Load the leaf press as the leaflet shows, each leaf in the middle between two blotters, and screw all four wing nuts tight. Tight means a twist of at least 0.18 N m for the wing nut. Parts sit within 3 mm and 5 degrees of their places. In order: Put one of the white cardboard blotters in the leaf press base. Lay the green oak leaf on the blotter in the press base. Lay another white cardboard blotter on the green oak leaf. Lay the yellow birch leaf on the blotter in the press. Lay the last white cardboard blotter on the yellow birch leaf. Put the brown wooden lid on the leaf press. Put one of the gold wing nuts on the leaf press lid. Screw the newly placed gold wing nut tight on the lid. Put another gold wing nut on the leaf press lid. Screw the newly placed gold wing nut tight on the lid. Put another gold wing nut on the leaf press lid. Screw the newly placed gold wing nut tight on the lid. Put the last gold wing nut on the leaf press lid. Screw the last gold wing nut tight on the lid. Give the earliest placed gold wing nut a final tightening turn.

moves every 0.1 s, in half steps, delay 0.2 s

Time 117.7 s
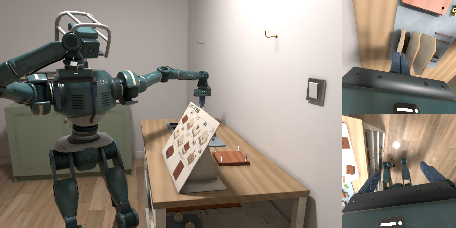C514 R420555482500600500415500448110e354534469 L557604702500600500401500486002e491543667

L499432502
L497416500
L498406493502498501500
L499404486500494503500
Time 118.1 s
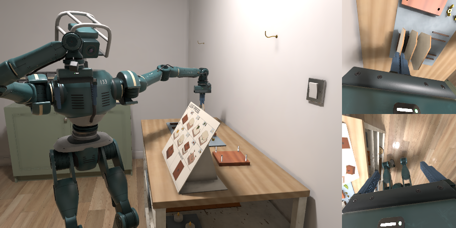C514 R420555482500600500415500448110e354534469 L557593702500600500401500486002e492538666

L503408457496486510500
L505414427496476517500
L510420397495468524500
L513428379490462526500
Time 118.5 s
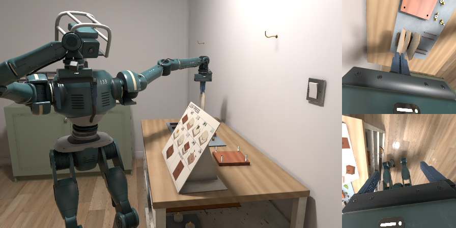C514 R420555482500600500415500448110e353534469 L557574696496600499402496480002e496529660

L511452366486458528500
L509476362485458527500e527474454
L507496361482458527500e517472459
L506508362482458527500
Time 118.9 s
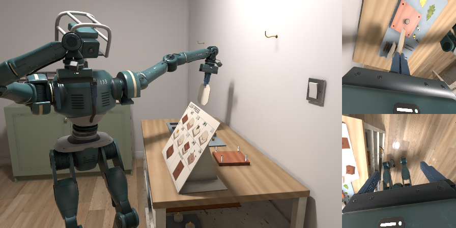C514 R420555482500600500415500448110e354534469 L559561671479597490414477455002e504523649

L512514362479458524500
L516516363477456523500
L520516361476456521500
L522516360476458519500
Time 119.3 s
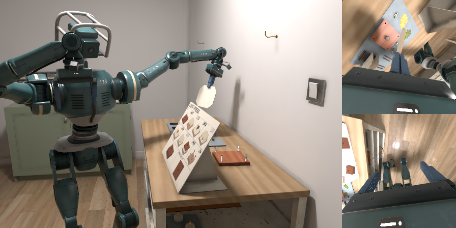C514 R420555482500600500415500448110e354534469 L562562643468590470435457437002e506521644

L522514362473458516500
L522514365471456515500e498504506
L523516367471456512500e495502509
L525522365470456511500e495504512
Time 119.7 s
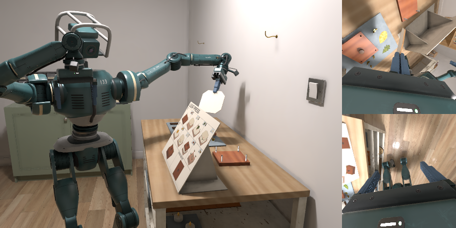C514 R420555482500600500415500448110e354534469 L566565615470579446462438431002e507523644

L526540364469456508500
L526562364469456508500
L526576369469458505500
L527580380472462502500
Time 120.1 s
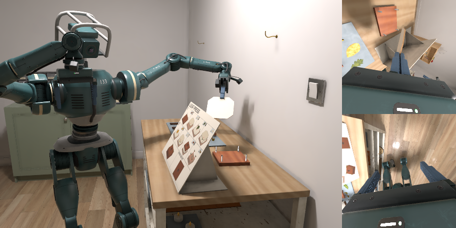C514 R420555482500600500415500448110e353534469 L571572587484564425487423437002e507526646

L521582409479470500500
L511582438486478501500
L505580467493488499500
L501574487497494500500
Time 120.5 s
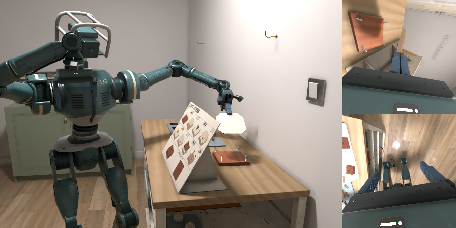C514 R420555482500600500415500448110e353534469 L575588566502549413502413451002e512536646

L500556497
L497538500
L498518499
L500508500
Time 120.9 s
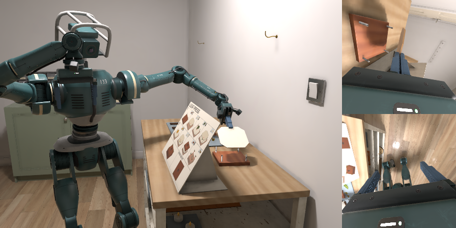C514 R420555482500600500415500448110e353534469 L576601563505547412504412453002e514543645

hold
hold
hold
hold
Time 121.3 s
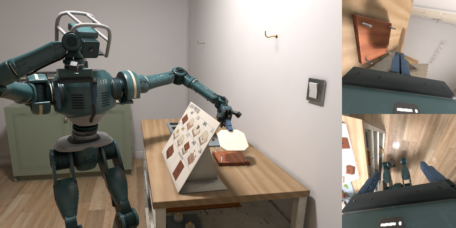C514 R420555482500600500415500448110e353534469 L575603563505547412504412453002e514543645

L499498502
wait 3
L499516504
L498532506498502499500
L498550506
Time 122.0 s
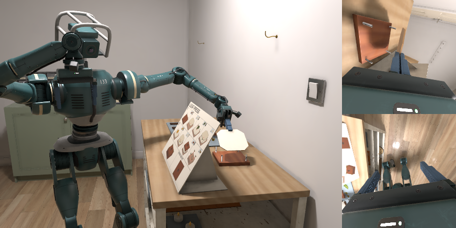C514 R420555482500600500415500448110e353534469 L575603563505547412504412453002e514543645

L499556504
L499550502
L498534499
L500518497
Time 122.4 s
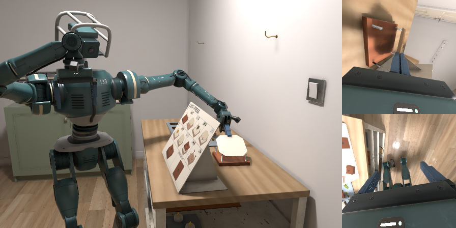C514 R420555482500600500415500448110e353534469 L575613564505547412503412453002e516549643

L501506493
L501500493
L500500497500500500522
hold
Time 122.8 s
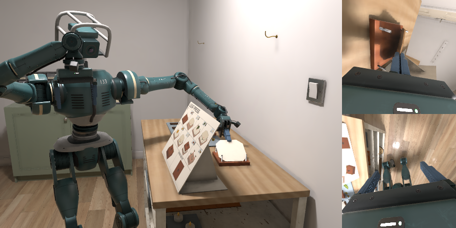C514 R420555482500600500415500448110e353534469 L575616563505547412503412453002e516551643

hold
hold
hold
hold
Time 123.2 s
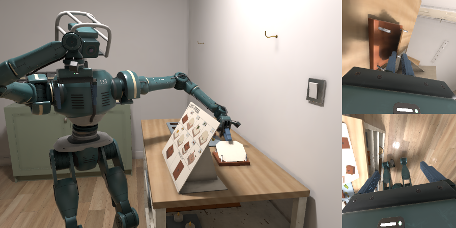C514 R420555482500600500415500448110e353534469 L575616563505547412503412453024e516551643

L500502500502500501500
L499508502507500501500
L500516506513500501500
L499522510520500501500
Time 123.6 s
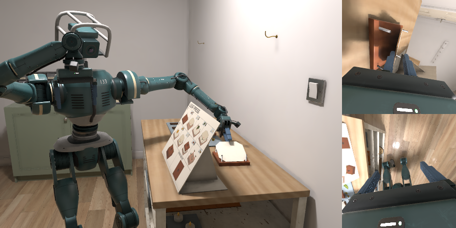C514 R420555482500600500415500448110e353534469 L575617563505549413503413451024e516551642

L499526513523500501500
L498528511524500500500
L499530510524500500500
L499526507523500501500
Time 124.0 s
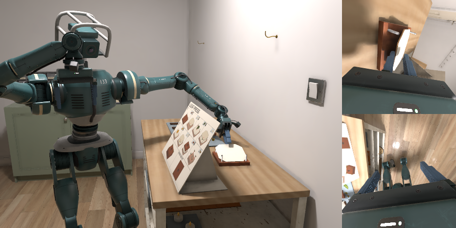C514 R420555482500600500415500448110e353534469 L574622565504561421504421439024e517550642

L499522507519500503500
L501512508
L499504513
L498498517
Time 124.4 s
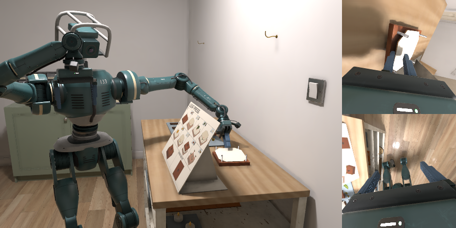C514 R420555482500600500415500448110e353534469 L574627567504571429504429429024e517551641

L497496519
L497496513
hold
L500500500
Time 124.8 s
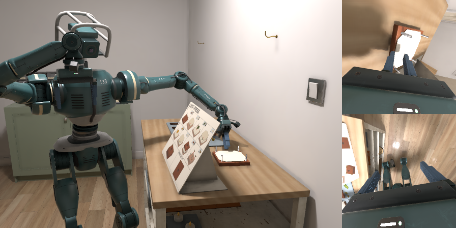C514 R420555482500600500415500448110e353534469 L574626570504571429505429429024e516549642

hold
hold
L500490500
L496478502503502500500
L483470514508510499500
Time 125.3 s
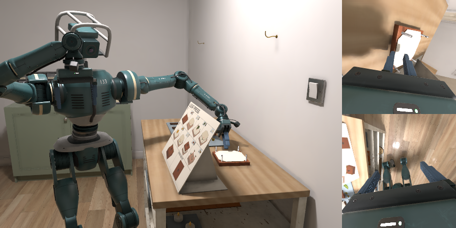C514 R420555482500600500415500448110e353534469 L574626570504571429505429430024e516548642

L465470528514524499536
L441478549524542497500
L422490568532558496500
L412498580536566492500
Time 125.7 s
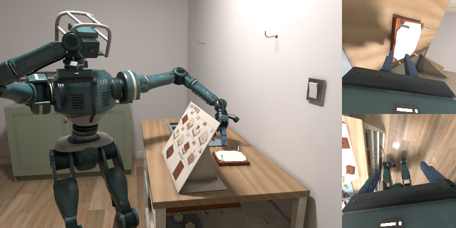C514 R420555482500600500415500448110e353534469 L567620576494578437491437423038e514540644

L408500584537570488500
L408502587537570482500
L408502587534570476500
L414500584531570474500
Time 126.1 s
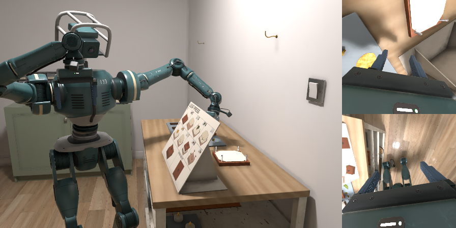C514 R420555482500600500415500448110e354534469 L549620593479592467449461424060e509527645

L419496581528570471500
L427498574521566470500
L437502567516558472500
L455510548510542479500
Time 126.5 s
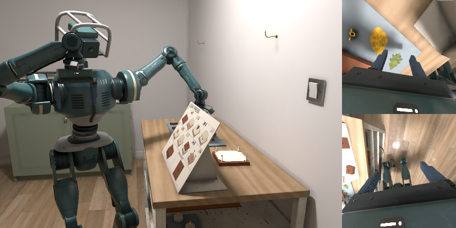C514 R420555482500600500415500448110e354534469 L532620610490599494412488453060e497510644

L471518530506526487500
L488520514502512494500
L496514505501504498500
L500508500
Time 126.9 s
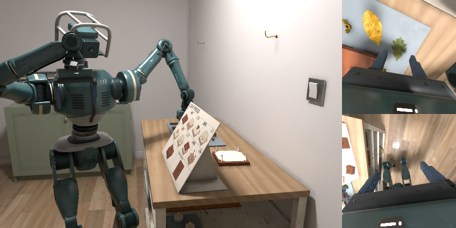C514 R420555482500600500415500448110e353534469 L525623617501600500404501474060e493504642

hold
hold
hold
L501508498500502500500
L504520495500504500500
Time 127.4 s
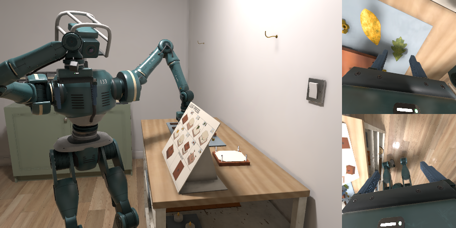C514 R420555482500600500415500448110e353534469 L525624617501600500403501474060e494505642

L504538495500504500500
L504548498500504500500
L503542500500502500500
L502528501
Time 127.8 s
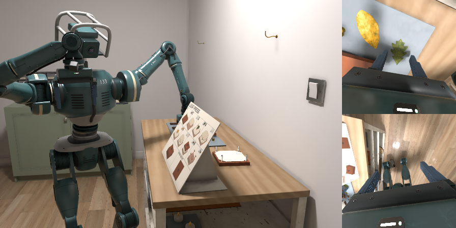C514 R420555482500600500415500448110e353534469 L526631616500600500403500477060e500509640

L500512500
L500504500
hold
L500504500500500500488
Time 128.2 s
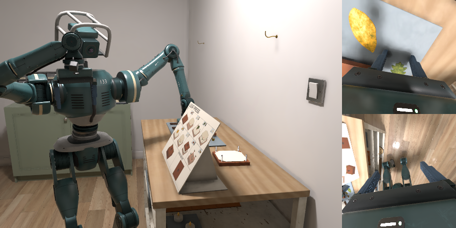C514 R420555482500600500415500448110e353534469 L526634616500600500403501477060e503511639

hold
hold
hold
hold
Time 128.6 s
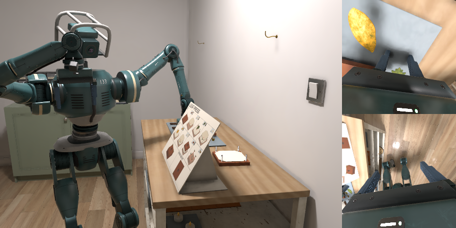C514 R420555482500600500415500448110e353534469 L526634616500600500403500477048e503511639

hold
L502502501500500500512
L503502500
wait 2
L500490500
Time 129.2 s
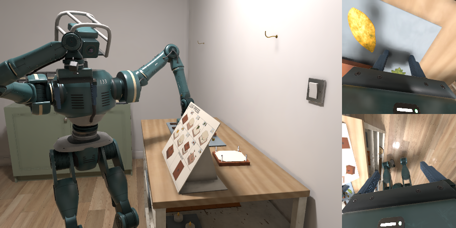C514 R420555482500600500415500448110e353534469 L526634616500600500403500477060e503511639

L500470500
L500452500
L500446500
L500458500
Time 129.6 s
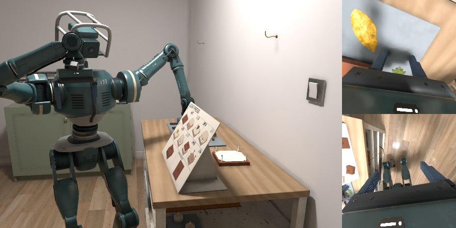C514 R420555482500600500415500448110e354534469 L526630616500600500403500477060e499508641

L500480500
hold
L500500500
hold
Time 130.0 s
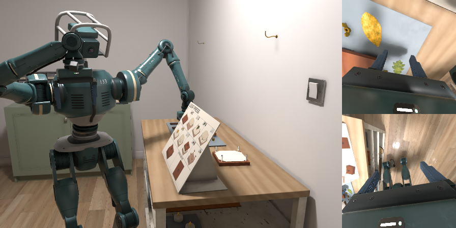C514 R420555482500600500415500448110e353534469 L526623616500600500403500477060e494505642

L498500506
L494500513
L487500531
L477500551500502500500
L472498563
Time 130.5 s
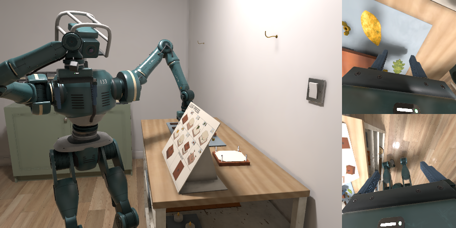C514 R420555482500600500415500448110e353534469 L525623618500600500403500477060e493504643

L472498563500502500500
L478500553
L484500537
L492500522
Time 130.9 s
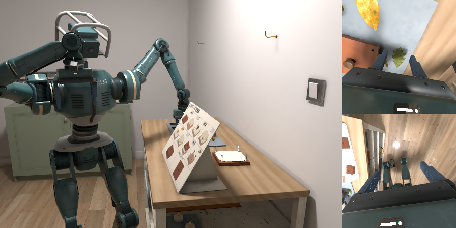C514 R420555482500600500415500448110e353534469 L520623631501600500402500478060e485503649

hold
L499500502
hold
hold
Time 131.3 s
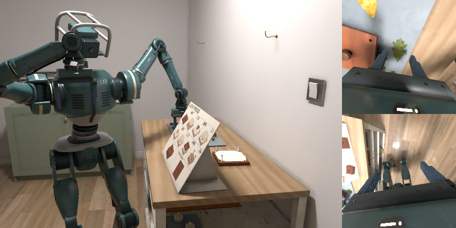C514 R420555482500600500415500448110e353534469 L518623634500600500402500478060e483503650

L500512500
L500526500500502500500
L500542500
L499548502
L499542502
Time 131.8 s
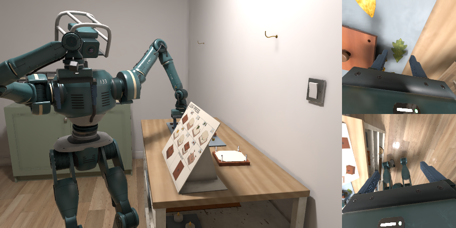C514 R420555482500600500415500448110e353534469 L518626634500600500402500479060e488505649

L499528502
L500512503
L499504502
hold
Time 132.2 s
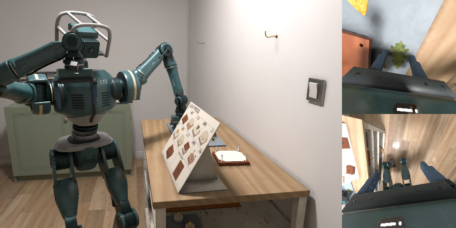C514 R420555482500600500415500448110e353534469 L518634635500600500402500479060e494509647

L500502500500500500488
hold
hold
hold
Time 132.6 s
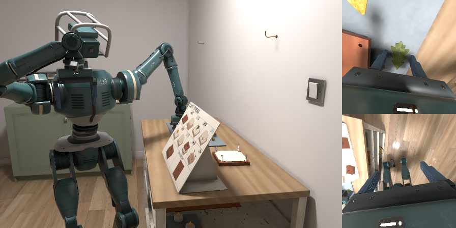C514 R420555482500600500415500448110e353534469 L518634635500600500402500479054e494509647

L500502500500500500497
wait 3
L501484498
L508464494500496500500
L524444479500488500500
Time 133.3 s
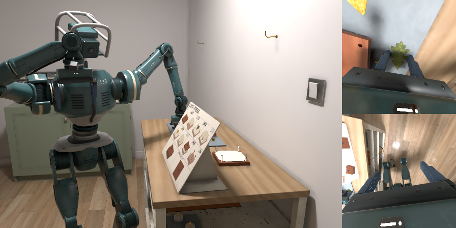C514 R420555482500600500415500448110e353534469 L518634635500600500402500479049e493508647

L544440459500478500500
L568456440500466500500
L581476425500456500500
L586488416500452500500
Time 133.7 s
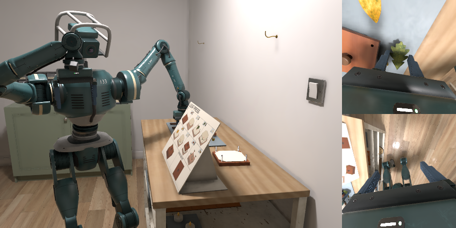C514 R420555482500600500415500448110e353534469 L524623629500600501405501468049e490504646

L586490410500452500500
L583492405498452499500
L581496401498452499500
L578496398498452499500
